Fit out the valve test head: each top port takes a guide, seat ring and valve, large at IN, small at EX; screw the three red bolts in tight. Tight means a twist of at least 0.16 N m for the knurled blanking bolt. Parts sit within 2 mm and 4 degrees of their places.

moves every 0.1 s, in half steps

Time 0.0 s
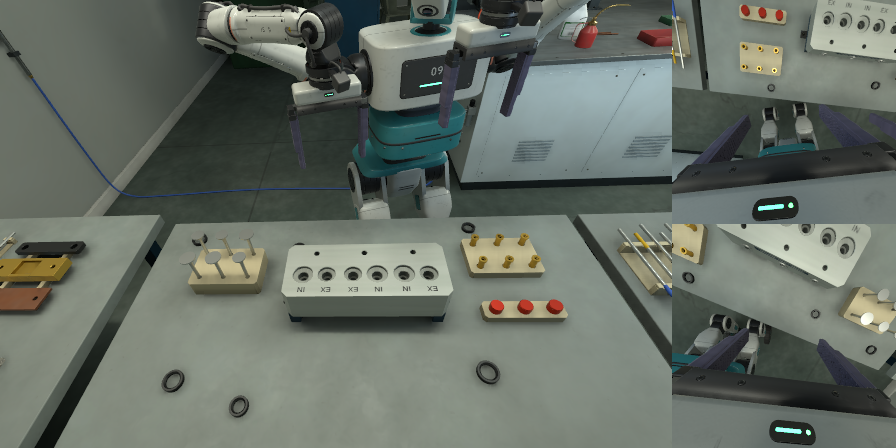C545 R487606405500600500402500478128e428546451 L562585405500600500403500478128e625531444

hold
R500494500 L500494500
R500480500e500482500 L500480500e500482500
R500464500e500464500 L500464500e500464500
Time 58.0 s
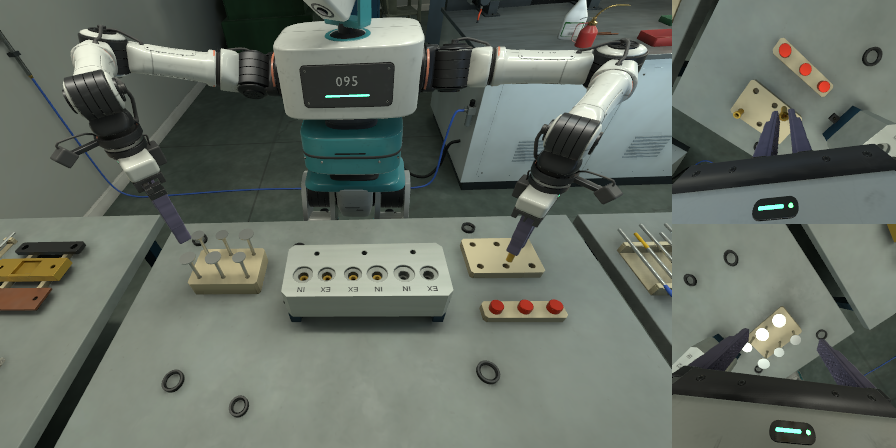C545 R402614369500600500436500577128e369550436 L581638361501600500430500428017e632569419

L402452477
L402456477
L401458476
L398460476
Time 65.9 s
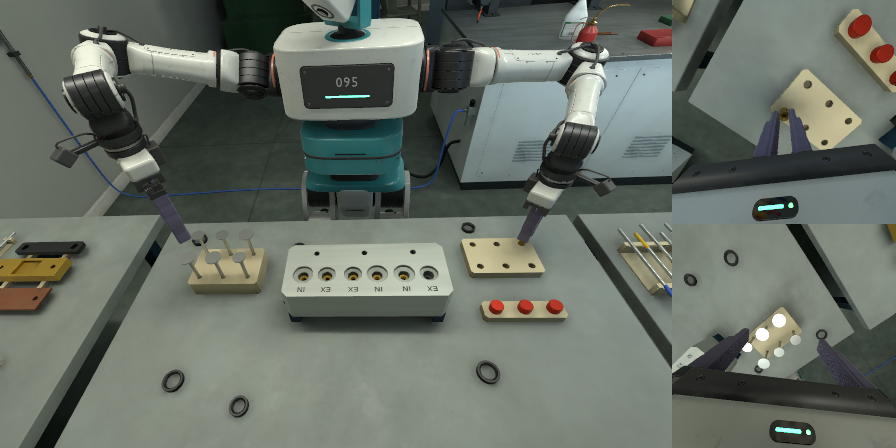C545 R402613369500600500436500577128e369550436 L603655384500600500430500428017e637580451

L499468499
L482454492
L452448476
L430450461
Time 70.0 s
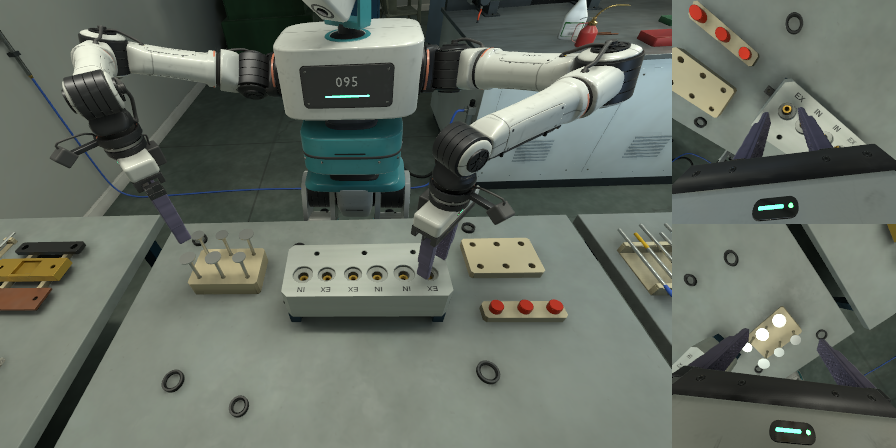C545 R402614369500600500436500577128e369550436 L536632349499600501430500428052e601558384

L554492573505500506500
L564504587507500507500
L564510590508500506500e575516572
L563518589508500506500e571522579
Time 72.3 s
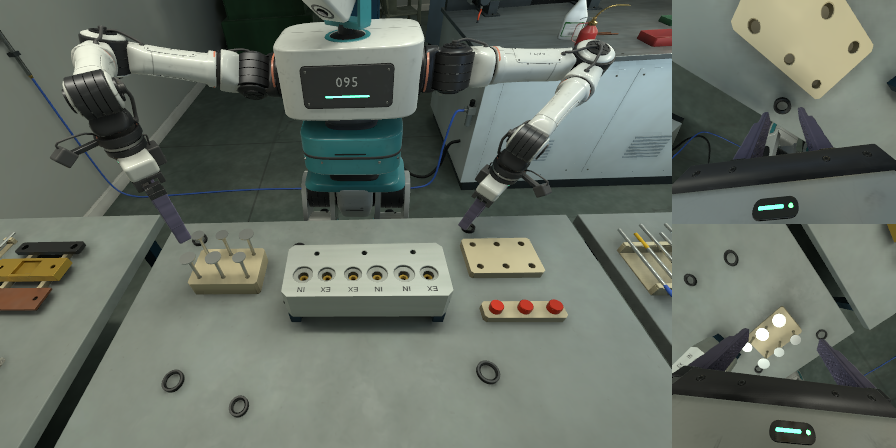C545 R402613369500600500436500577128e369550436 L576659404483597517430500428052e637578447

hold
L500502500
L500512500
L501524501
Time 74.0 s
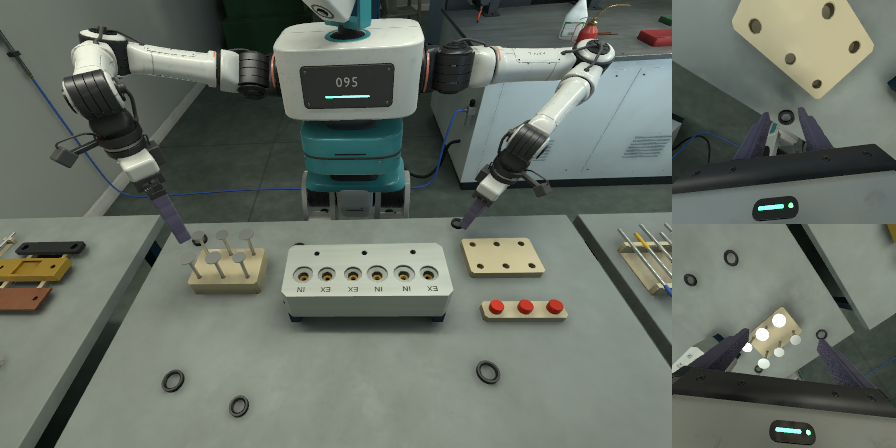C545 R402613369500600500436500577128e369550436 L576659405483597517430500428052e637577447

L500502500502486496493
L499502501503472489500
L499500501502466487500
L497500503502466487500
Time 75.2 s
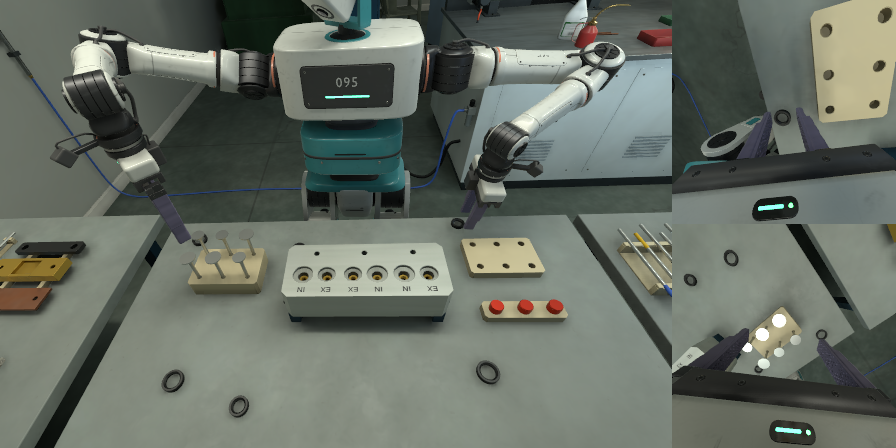C545 R402613369500600500436500577128e369550436 L575660406497599516495516401045e637577438

L497500503504466486500
L497500503503466489500
L498500504503466489500
L497498503502466487500e495494470
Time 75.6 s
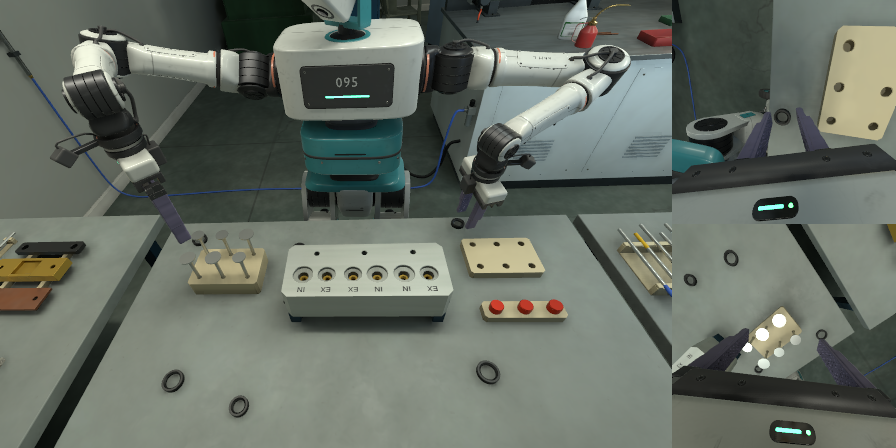C545 R402613369500600500436500577128e369550436 L574660407502598519522518404045e636576432

L497498503502466487500
L498500504504466486500
L498500504505466488500
Re501500501 L497500503503466489500e493492474
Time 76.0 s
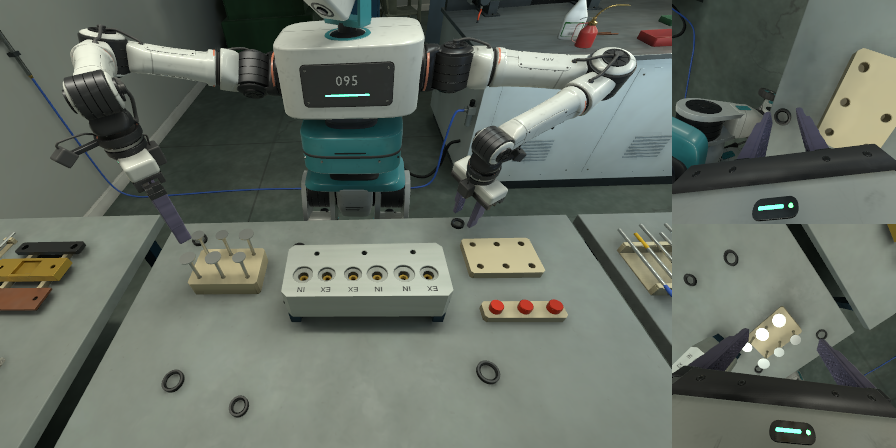C545 R402614369500600500436500577128e369550436 L574659407506597522548517414045e634576426

L497500503502466487500
L497498503502466487500
L497498505503466489500
L497500505502466487500
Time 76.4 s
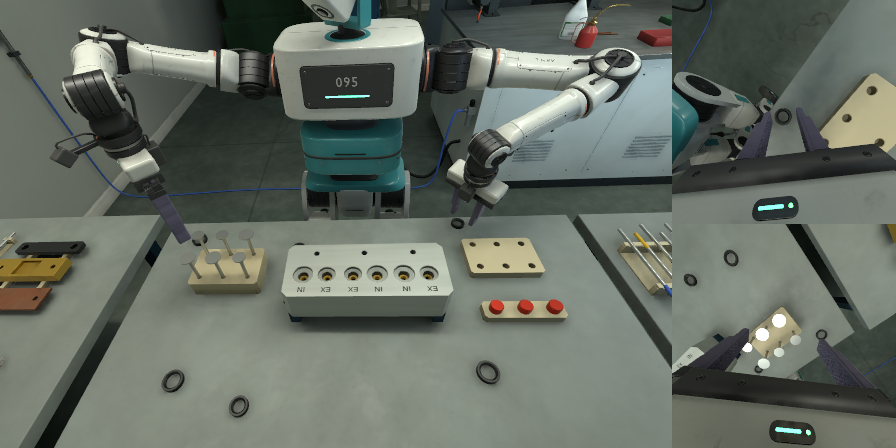C545 R402613369500600500436500577128e369550436 L573659408509596526570513430045e633574421

L497500505504466486500
L496500504505466488500
L496500504503466489500
L497498505502466487500
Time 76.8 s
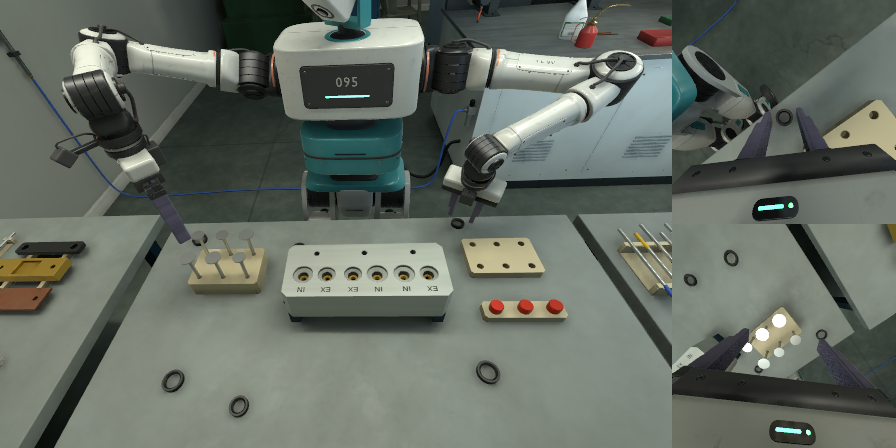C545 R402613369500600500436500577128e369550436 L572659409511594532587507451045e631574417

L496498504502466487500
L496500504503470489500
L499500501502482493500
hold
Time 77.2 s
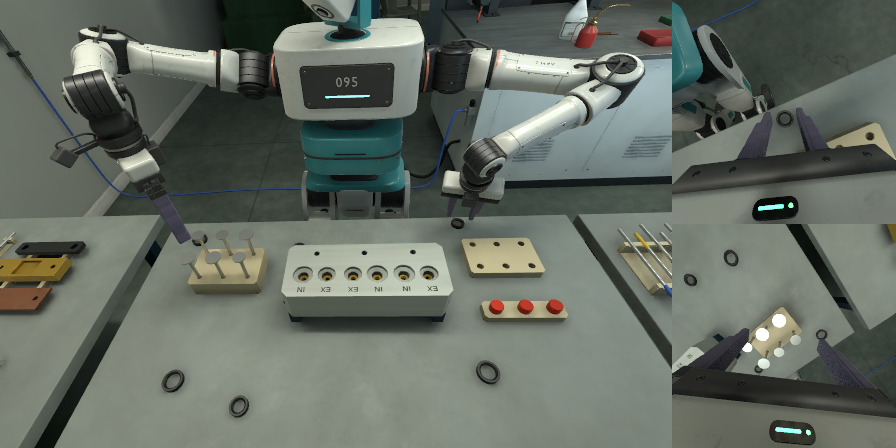C545 R402613369500600500436500577128e369550436 L571659410511593536595500469045e630574414

hold
L500500500500500500500
hold
L499508501
L499518501
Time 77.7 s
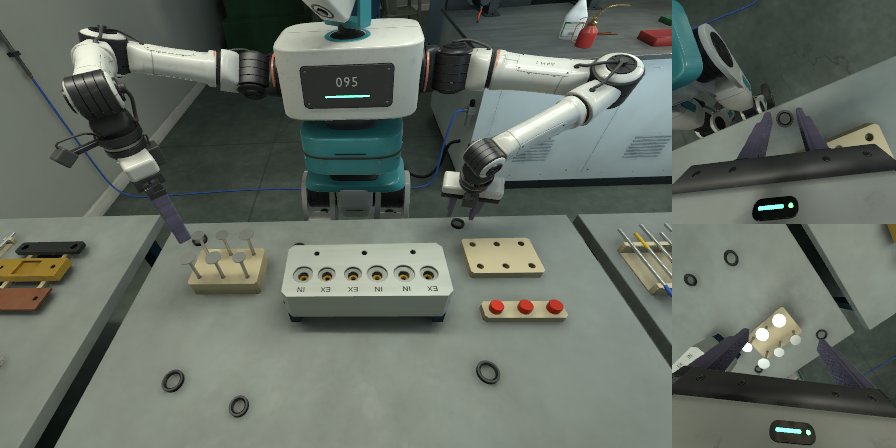C545 R402613369500600500436500577128e369550436 L571659410511593535596500471045e630575414

L500526500
L501528499
L501522501
hold
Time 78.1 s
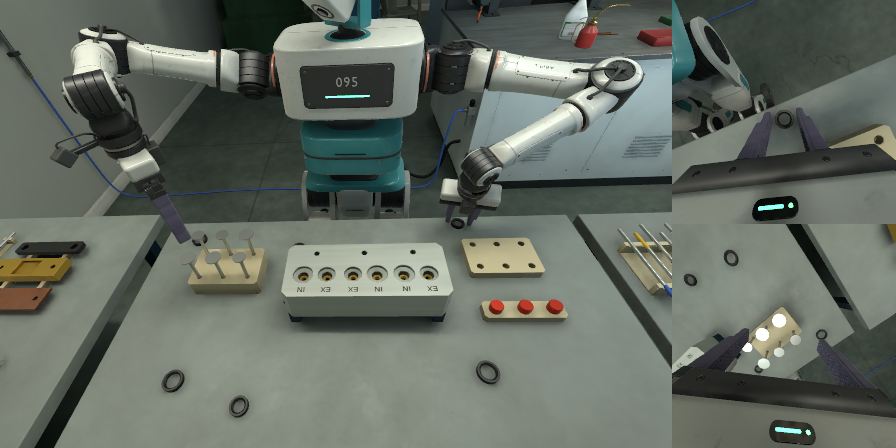C545 R402613369500600500436500577128e369550436 L571665410511593536596500470045e629576413

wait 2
L500500500500500500460
L500500500500500500460
L500500500500500500460
hold
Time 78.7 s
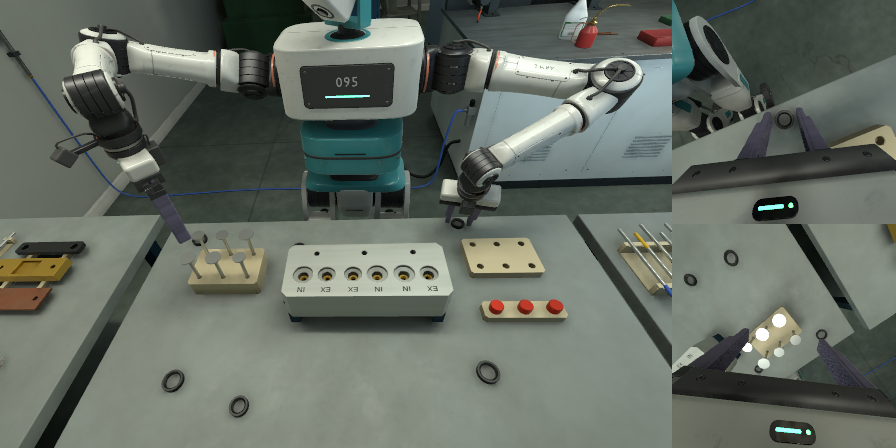C545 R402613369500600500436500577128e369550436 L571665410511593536596500470037e629576413

hold
L500500500500500500490
L499490499500500500490
L496472496500500500490
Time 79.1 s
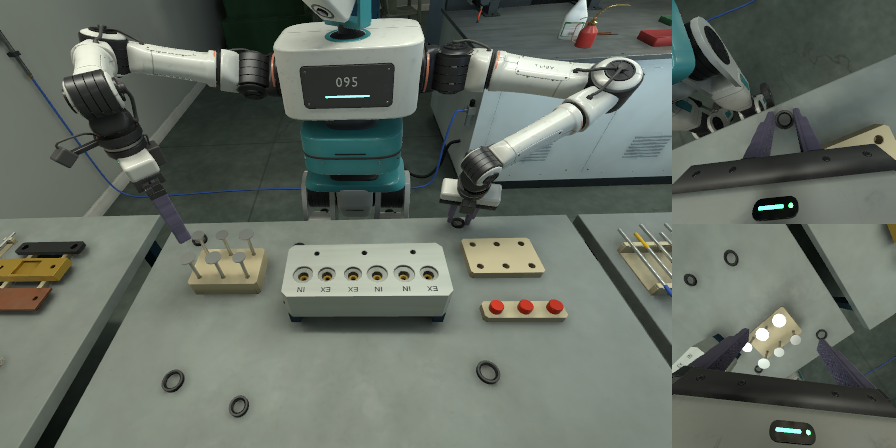C545 R402613369500600500436500577128e369550436 L571664410511593536596500470034e629576413

Re500498500 L487456479e494480487
L473448455e480474462
L463444437e466474444
L459444430e462470443
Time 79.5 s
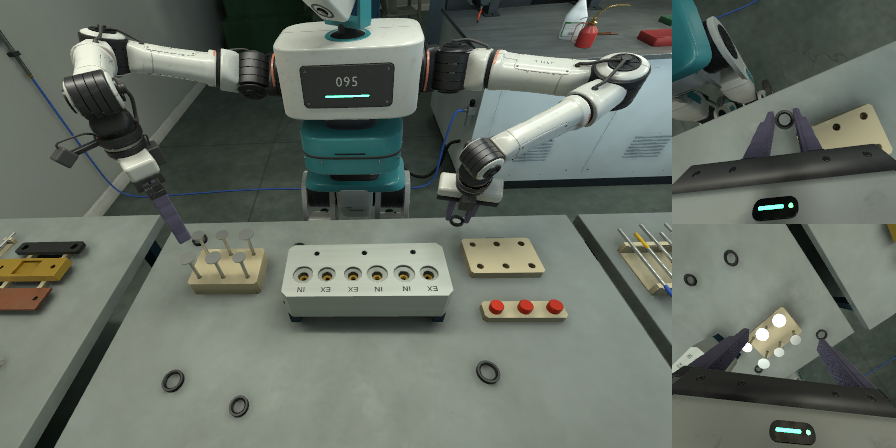C545 R402614369500600500436500577128e369550436 L565652400511593536596500470034e625571406

L457444428
L459444430
L457446428
L457446428
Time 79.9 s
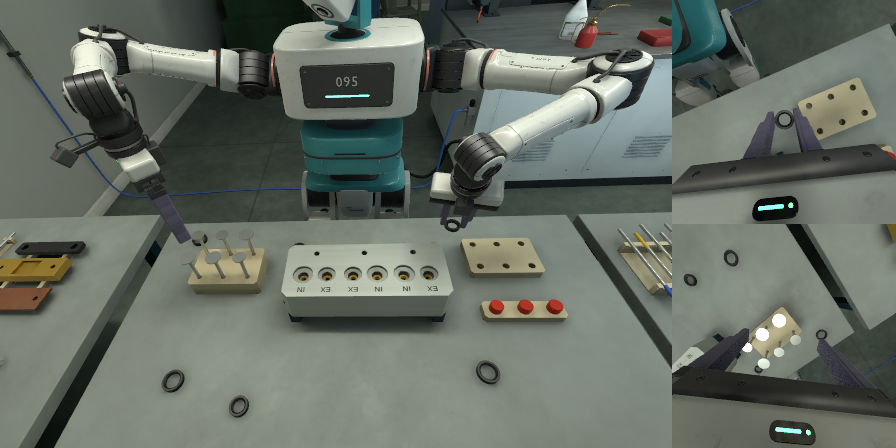C545 R402613369500600500436500577128e369550436 L556640384511593536596500470034e616565394

L456452427
L453460424
L452472419
L450482416e428488455
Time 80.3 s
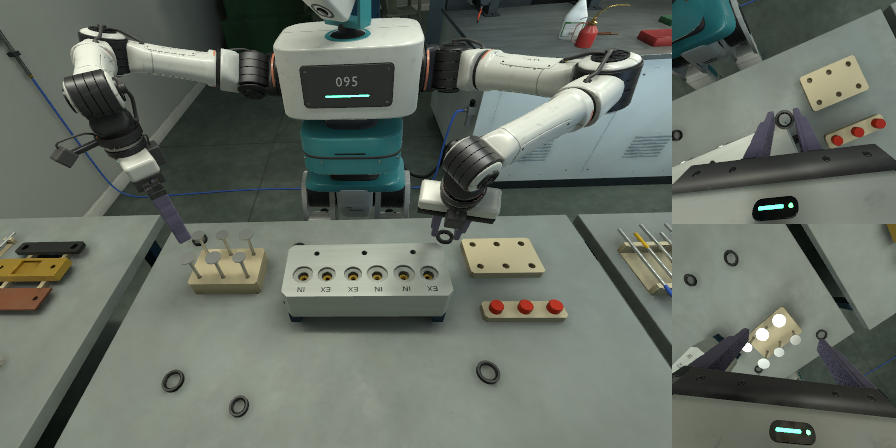C545 R402613369500600500436500577128e369550436 L545632366511592536596500470034e603561384

L450490416e426492459
L451494418e424498463
L460504431
L474518453
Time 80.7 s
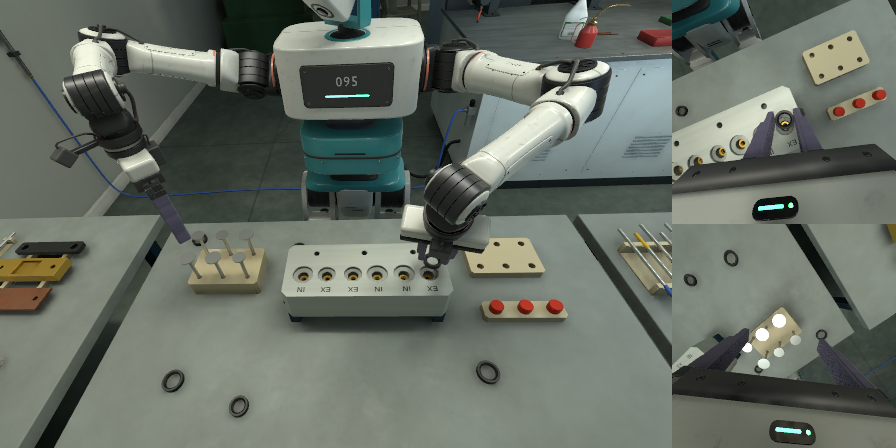C545 R402614369500600500436500577128e369550436 L536631351511592536596500470034e586561375

L489520475
L498512491
hold
hold
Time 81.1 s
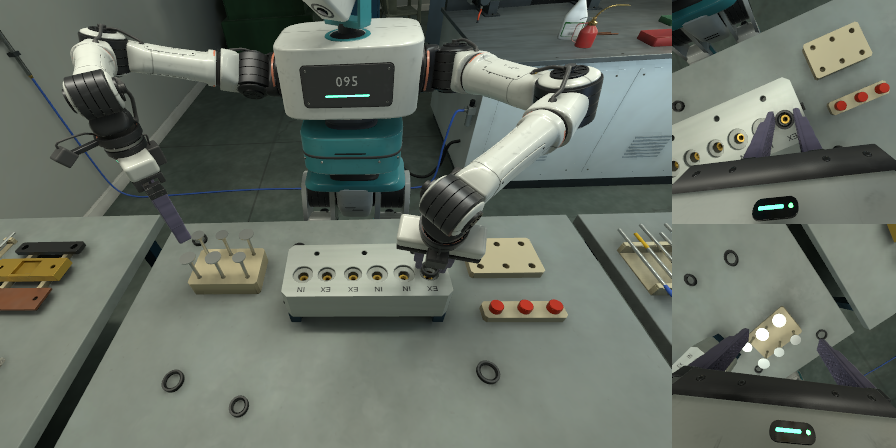C545 R402613369500600500436500577128e369550436 L535633349511593536595500470034e583562374

hold
hold
L500506500
L500512500
L500514500
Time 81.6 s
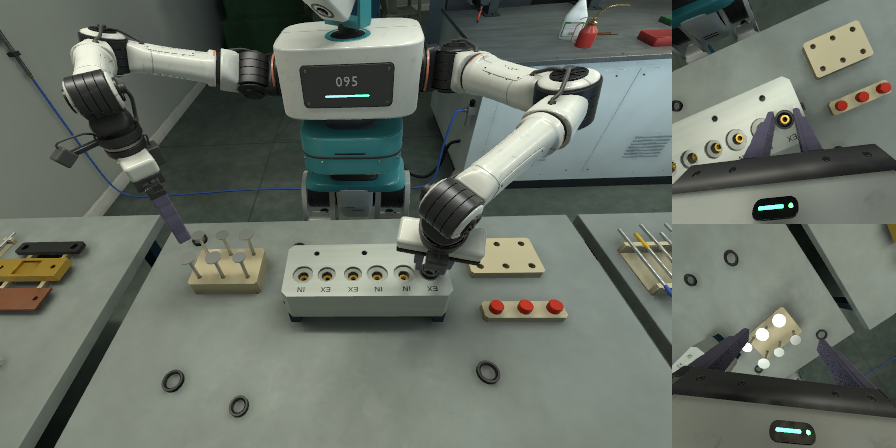C545 R402613369500600500436500577128e369550436 L535635349511593536596500470034e583563374

L500510500
L500506500
hold
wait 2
L500500500500500500524
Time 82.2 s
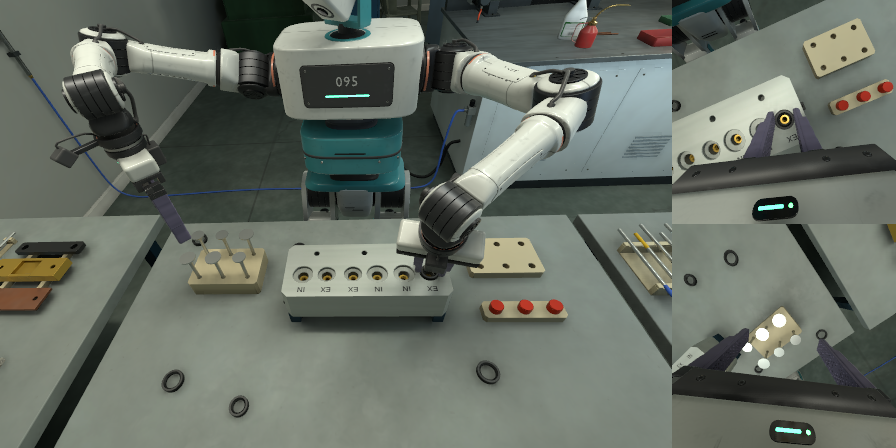C545 R402613369500600500436500577128e369550436 L535636349511593536596500470034e583564374

hold
hold
hold
hold
hold
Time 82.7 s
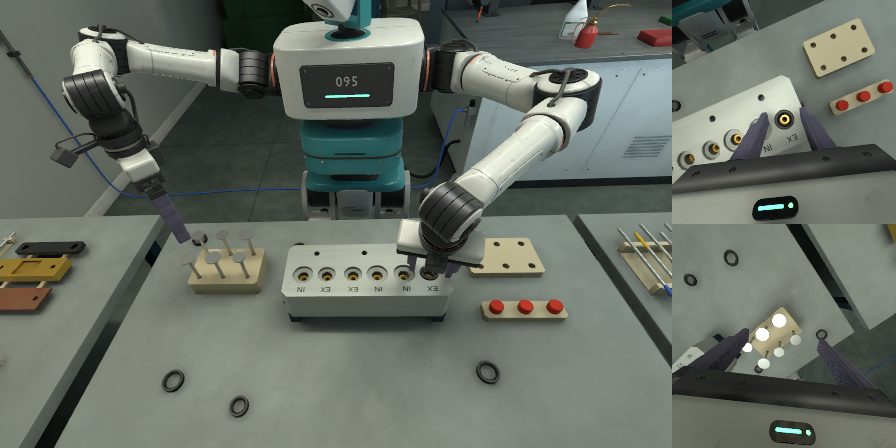C545 R402613369500600500436500577128e369550436 L535636348511593536596500470058e583564374

L500492500501504501500
L500480497500510503500
L505476490498518504500
L514482480500528506500
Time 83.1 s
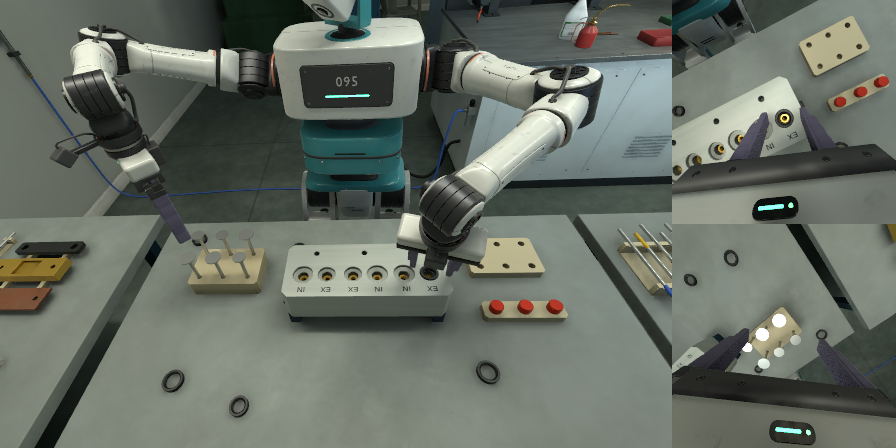C545 R402613369500600500436500577128e369550436 L535633348512593535594501465058e583562374

L520492471498532507500
L520500469498534507500
L520504469498534507500
L519504467498534507500
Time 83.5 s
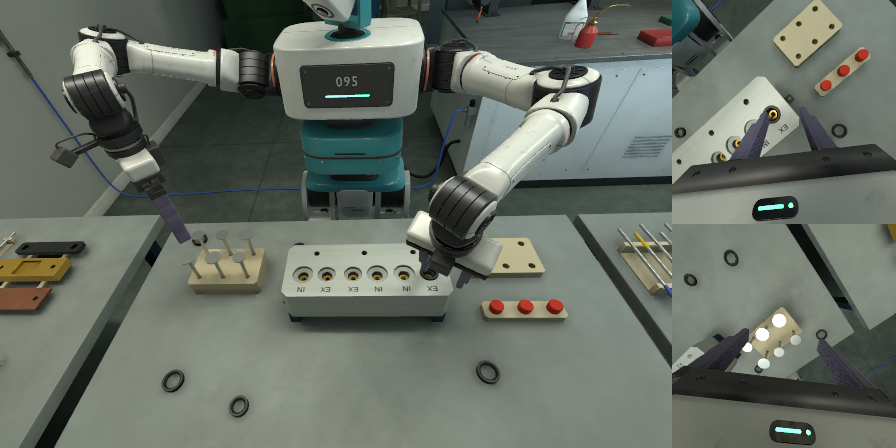C545 R402613369500600500436500577128e369550436 L540632341515594530581506441058e582563374

L520504466497534508500
L520504469497534508500
L520504469498534507500
L520504466498534507500
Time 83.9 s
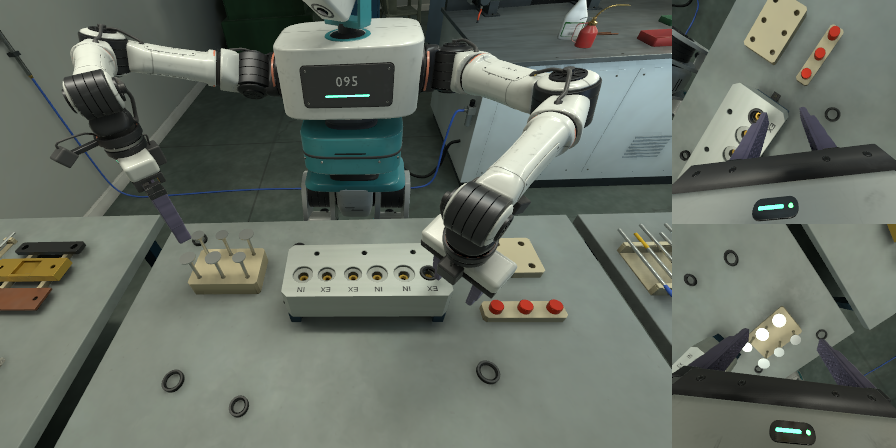C545 R402613369500600500436500577128e369550436 L544633334516596525562509422058e582564374

L519504467498534507500
L520504469497534508500
L519506467497534508500
L519506467497534505500
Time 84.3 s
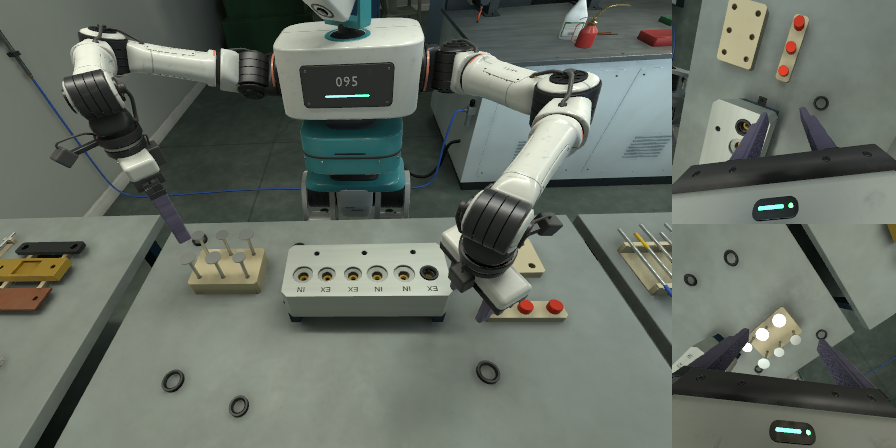C545 R402613369500600500436500577128e369550436 L548634327516597519539511409058e583564374

L516508470497534505500
L516514473497534508500
L516522475497534508500
L513528478498534507500
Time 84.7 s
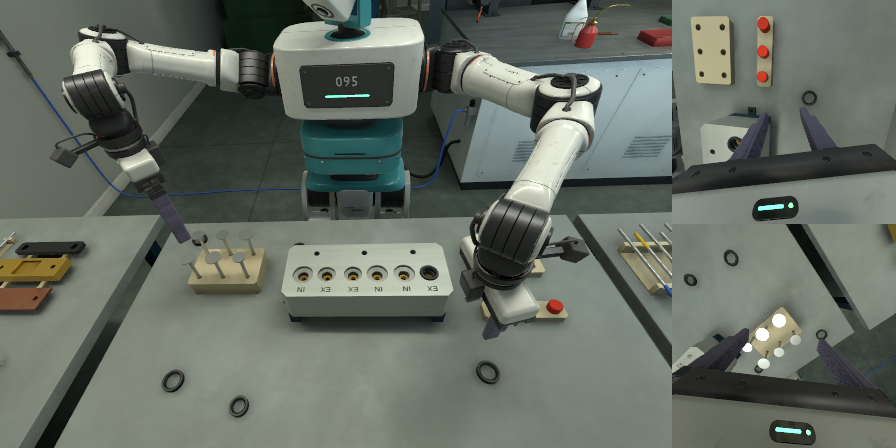C545 R402613369500600500436500577128e369550436 L552637321515598513514511401058e584566374

L510530481498534507500
L510528481497534508500
L510528481497534508500
L510530481498534507500
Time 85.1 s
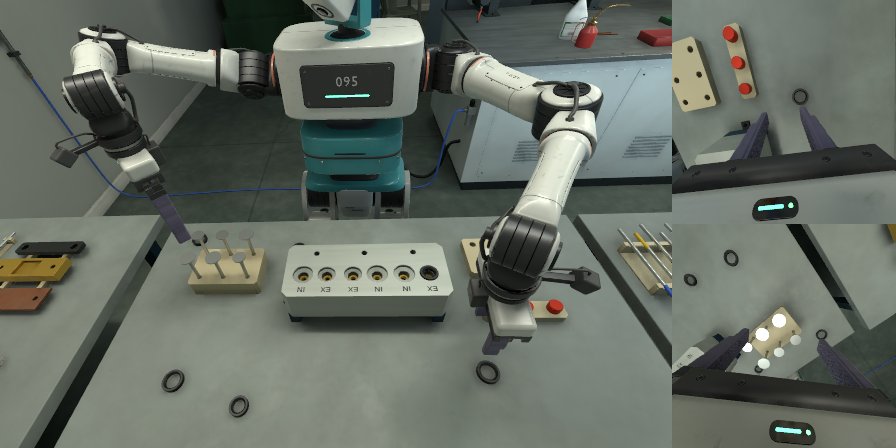C545 R402613369500600500436500577128e369550436 L554644316512599508487509401058e586570374

L510530481498534507500
L510530481498534507500
L510530481497534508500
L510530481497534508500
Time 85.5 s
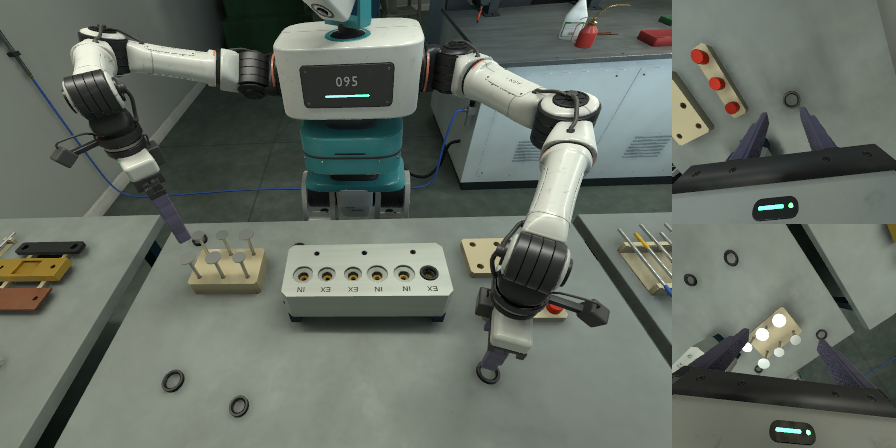C545 R402613369500600500436500577128e369550436 L556650312508600504461506408058e587573375

L510530481498534507500
L508530482498534507500
L505530488498534507500
L505530490497532508500
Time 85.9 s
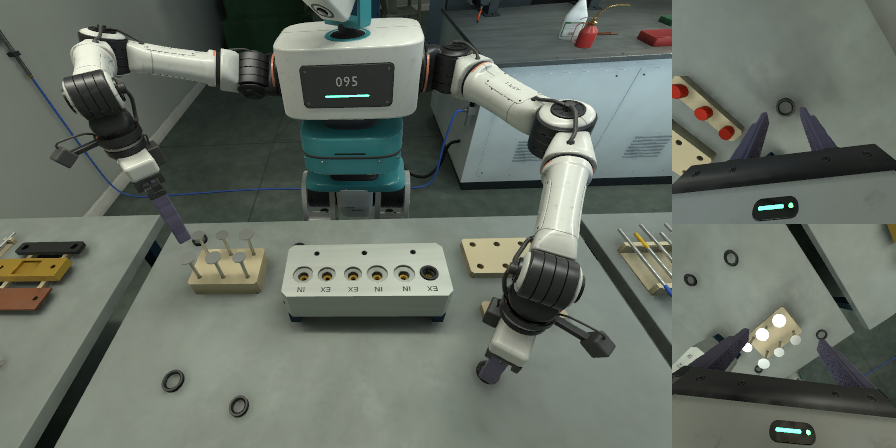C545 R402613369500600500436500577128e369550436 L558657308503600501438503421058e588578375

L500524494497524505500
L500512497
L499502499500502500500
hold
